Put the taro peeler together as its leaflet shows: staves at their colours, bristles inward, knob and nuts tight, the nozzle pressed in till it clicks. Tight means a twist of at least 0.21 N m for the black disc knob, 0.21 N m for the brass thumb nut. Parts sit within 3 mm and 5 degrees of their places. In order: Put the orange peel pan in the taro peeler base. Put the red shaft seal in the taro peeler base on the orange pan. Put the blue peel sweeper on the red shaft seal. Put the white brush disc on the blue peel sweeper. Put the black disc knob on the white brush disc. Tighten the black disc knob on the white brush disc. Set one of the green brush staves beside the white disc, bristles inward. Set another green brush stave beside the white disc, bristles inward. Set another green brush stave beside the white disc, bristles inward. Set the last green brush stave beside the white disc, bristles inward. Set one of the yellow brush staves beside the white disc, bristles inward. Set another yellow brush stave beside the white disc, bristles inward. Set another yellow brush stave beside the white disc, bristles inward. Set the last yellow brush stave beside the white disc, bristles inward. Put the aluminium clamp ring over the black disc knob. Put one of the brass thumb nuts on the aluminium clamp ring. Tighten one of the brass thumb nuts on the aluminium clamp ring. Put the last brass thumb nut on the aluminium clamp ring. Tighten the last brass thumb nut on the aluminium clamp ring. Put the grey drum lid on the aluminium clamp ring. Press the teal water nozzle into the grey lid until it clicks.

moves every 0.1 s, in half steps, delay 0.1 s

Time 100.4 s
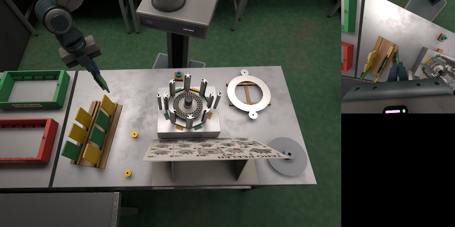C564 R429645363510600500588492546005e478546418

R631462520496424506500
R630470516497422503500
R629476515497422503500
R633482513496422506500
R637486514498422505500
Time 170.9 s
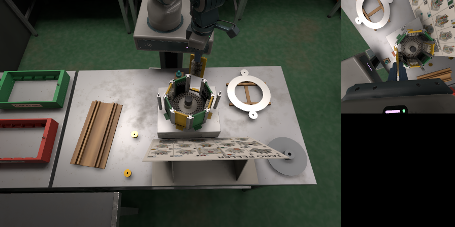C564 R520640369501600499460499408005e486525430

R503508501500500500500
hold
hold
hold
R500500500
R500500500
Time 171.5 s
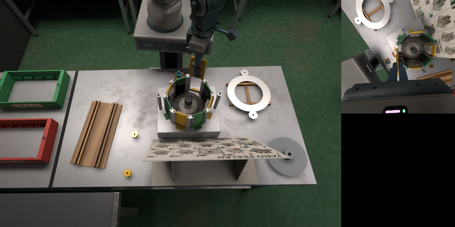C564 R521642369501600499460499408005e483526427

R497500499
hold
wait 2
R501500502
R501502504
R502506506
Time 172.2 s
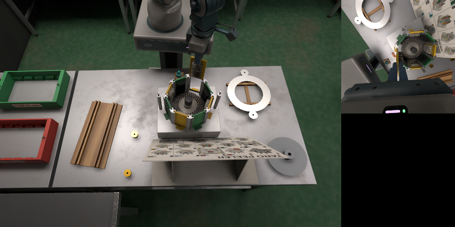C564 R521642369501600499460499408005e483526427

R501508504
R500508500
R499508498
R499510498
R500510500
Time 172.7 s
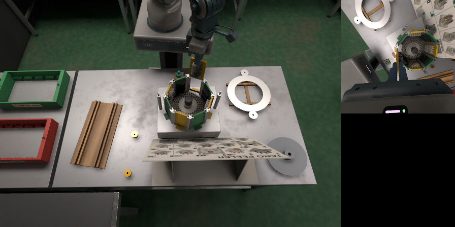C564 R521644370501600499460499408005e482526425

R500508500
hold
hold
hold
R500530500
R500562500
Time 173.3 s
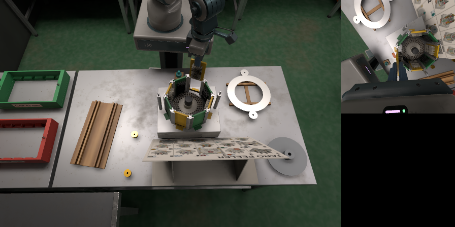C564 R521645370501600499460499408005e481527423

R504582499
R506582498
R504578501500500500500
R504568501
R503548501
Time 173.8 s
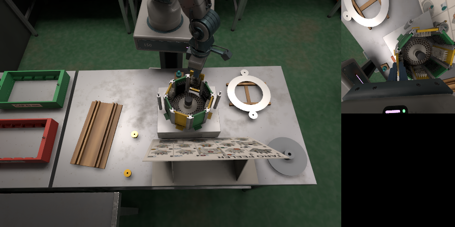C564 R521664370501600499461500408005e478534403

R502528499
hold
R499502498500500500515
hold
hold
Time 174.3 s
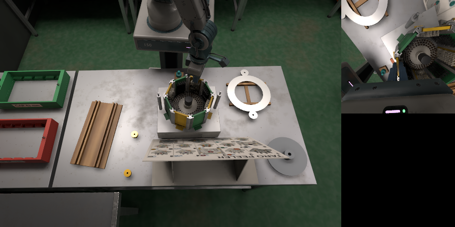C564 R521671370501600499461500408005e480537397

R500502500
hold
hold
R501470502
R503440503502504499500
R515430507504516499500
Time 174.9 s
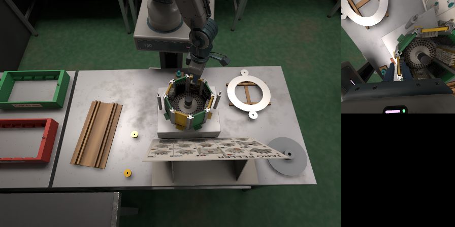C564 R522667370501600499461500408020e480537398

R534444511508532497532
R559470515514554497500
R576496521519572499500
R587520523522584503500e540526441
R594540523523588504500e550538426
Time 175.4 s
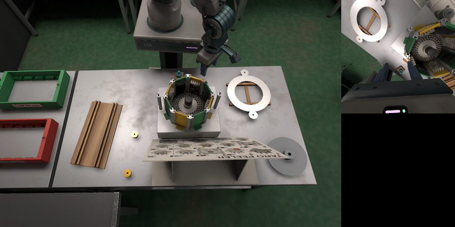C564 R535659373504600509425508434052e483533404

R596560522524588506500
R594574523523586511500
R589582521524578513500
R580586520521570511500
R566594516517558511500
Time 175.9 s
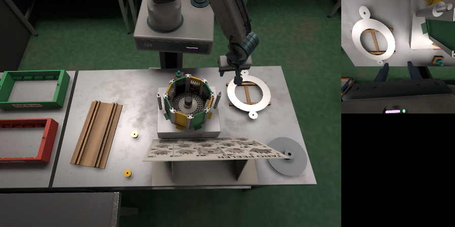C564 R558677377507596526400506504052e501547384

R554596514512544510500
R534580507508526505500
R514554503503512501500
R500526500
hold
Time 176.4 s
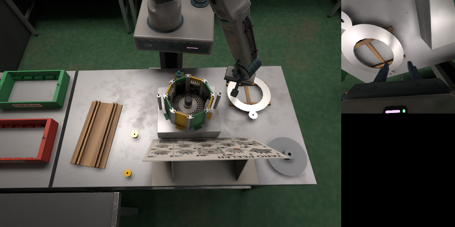C564 R567697380509594531405499532052e516563373

hold
hold
R496530501
R494558502
R494566502
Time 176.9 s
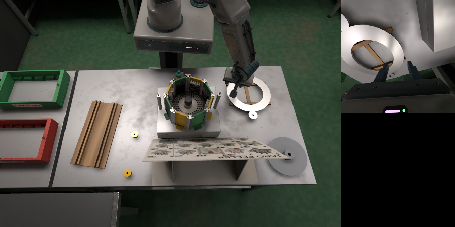C564 R566701380510595531405499532052e517565372

R496550499
R496528501
hold
R500500500
R500500500500500500460
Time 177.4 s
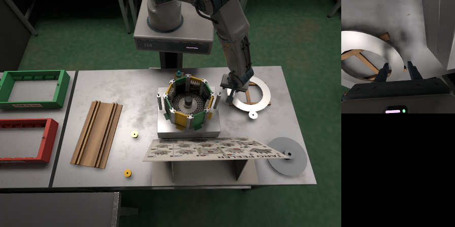C564 R566710380510595531405499532052e521574367

R500500500500500500460
R500500500500500500466
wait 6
R502500499
hold
hold
hold
R499462498
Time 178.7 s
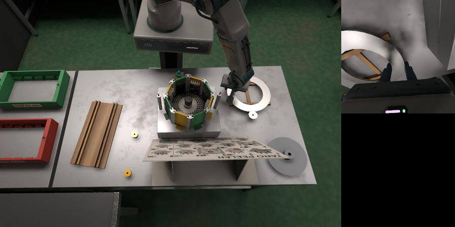C564 R566710380510595531405499532034e521574367

R496422495500498500500e463442522
R491388486497490497500
R477376479497482497500
R465376468495474498500
R449384461493466498500
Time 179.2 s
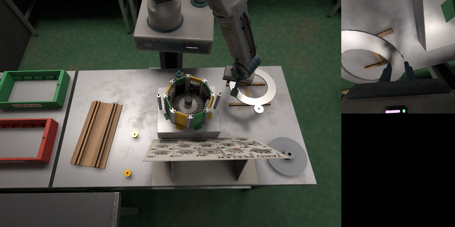C564 R564690378508595530403500526034e512559375

R435394451491456499500
R427404440491448499500
R420416433493442498500
R414426429494438500500
R407438426496434501500
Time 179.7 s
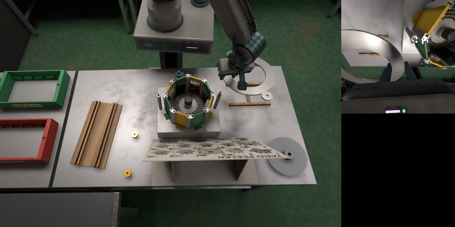C564 R548664365497597525401501484034e496544387

R402446419497430503500
R401458415499428504500e454502498
R402470412502426506500
R404490412505426507500
R407510415507430508500
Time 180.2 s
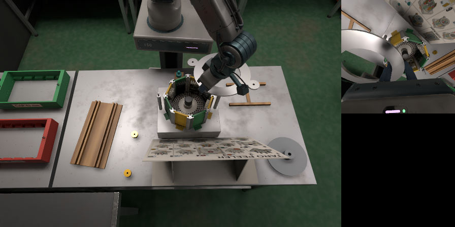C564 R524651346480597516430497429034e485542389

R423532430509444507500
R446548452507460506500
R473550474503480503500
R491540493503492501500
R500524500
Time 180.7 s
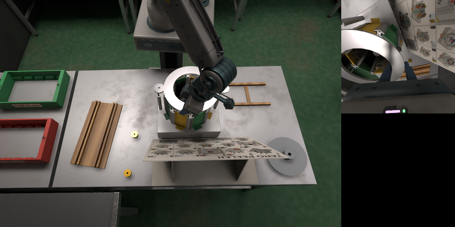C564 R506659331469595509467498406034e480550380

hold
hold
hold
R496500499504500499500
R493502498505498496500
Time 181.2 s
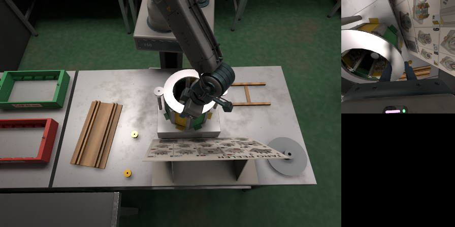C564 R506662331469595509468498405034e480551378

hold
hold
hold
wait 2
R499498503
hold
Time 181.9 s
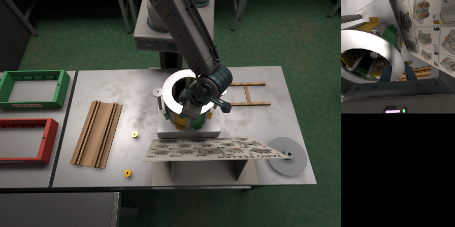C564 R505663331470595510469500405034e479552378

hold
hold
R500500500503500501500
R502500499
R503504501
R501506502
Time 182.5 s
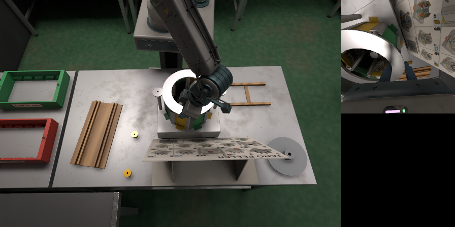C564 R506663331469595510469500405034e479552378

R499508503
R500506500
R500504500
hold
hold
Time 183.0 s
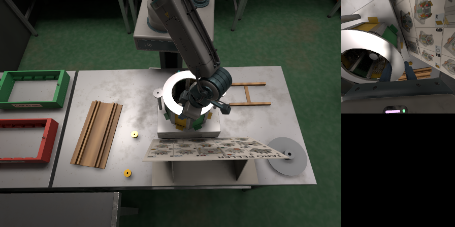C564 R505665331469595510469500405034e479553377

hold
R501500502
R501504502
R501508502
R501508502
R501508502
R501508502
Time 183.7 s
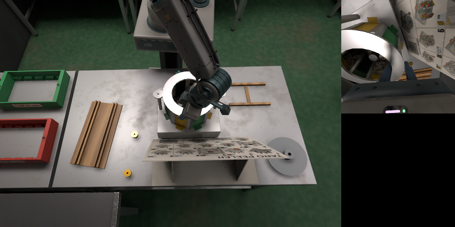C564 R506667331469595510469500405034e480554376

R501510502
R501510502
R499506503e494506496
R500498500e501498502
Re501496504
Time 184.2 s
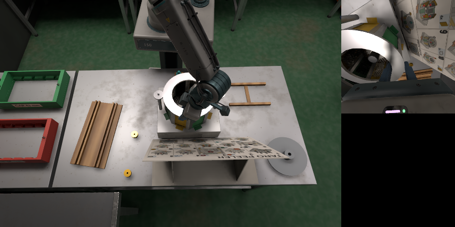C564 R506668331469595510469500405034e480555375

hold
hold
hold
hold
R499500503500500500516
hold
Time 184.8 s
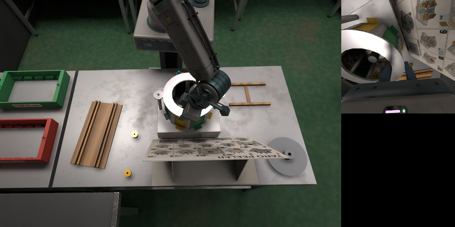C564 R506668331469595510469500405034e480554375

hold
hold
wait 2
R498470501
R491440499499498498503
R471432498498498494500
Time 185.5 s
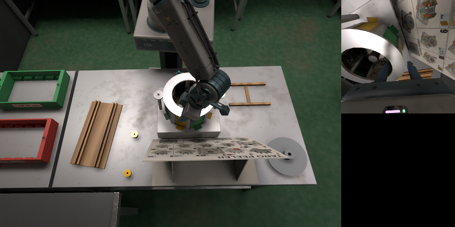C564 R505667331469595511469501405050e480553376

R445450497497498491495
R419476494496498484500
R402500493495496481500e425486538
R393528492494496479500
R392550491495496481500
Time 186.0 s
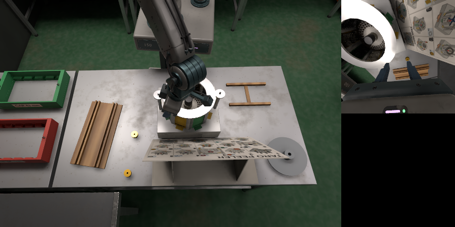C564 R490656330479598507471500404048e468545387

R397572493495496481500
R405584496494496483500
R416592497494496485500
R427596493495498487500
R442602492496498489500
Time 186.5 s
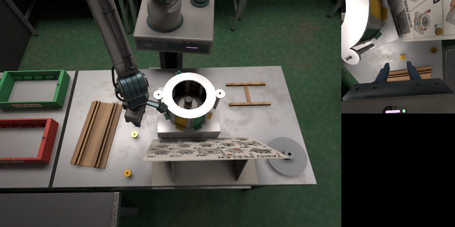C564 R465674329495600502475501403048e448554387

R457602494497498492500e451570471
R478580497e471556474
R490554497497500499500
R499524498
R500508500
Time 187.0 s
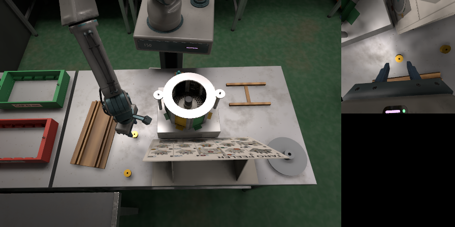C564 R455696327502600500476500403048e437570381

hold
hold
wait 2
R496532499
R491562499
R493568498
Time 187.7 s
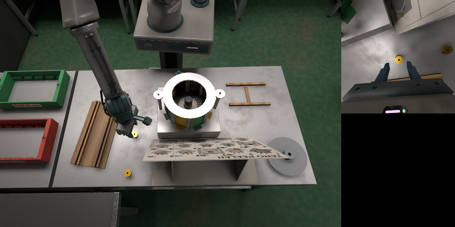C564 R455699327502600499476499403048e437571380

R495552498
R497530499
R499512498
hold
R503500501
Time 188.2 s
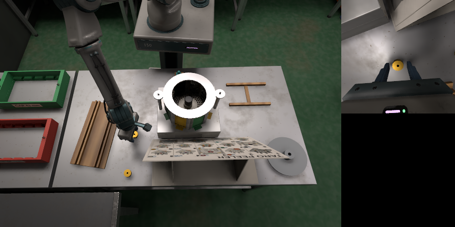C564 R454711327502600499476500403048e437579375

R500500500500500500460
R500500500500500500460
R500500500500500500461
hold
hold
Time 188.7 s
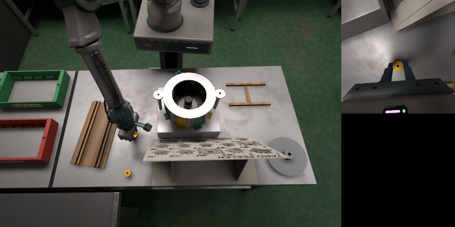C564 R454711327502600499476500403029e437579375

hold
R501462502500496500500
R505420507500488500500
R516388515500466500500
R533382526500444500500
R542378534500422500500e495426572
